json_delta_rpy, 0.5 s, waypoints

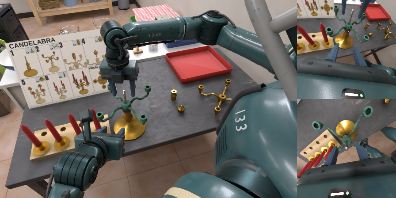R 490 33 204, 0 0 -100, -76 -65 0, 54. L 397 151 187, 50 -65 -57, -79 -61 0, 44. Base. Camera 91 284 635, 52 -48 -71, -70 -72 -3

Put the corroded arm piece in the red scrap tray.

{"right": {"position": {"x": -0.5, "y": -0.6, "z": -57.1}, "rotation": {"roll": 0.1, "pitch": -0.1, "yaw": 0.0}}, "left": {"position": {"x": 0.0, "y": 0.1, "z": -0.1}}}
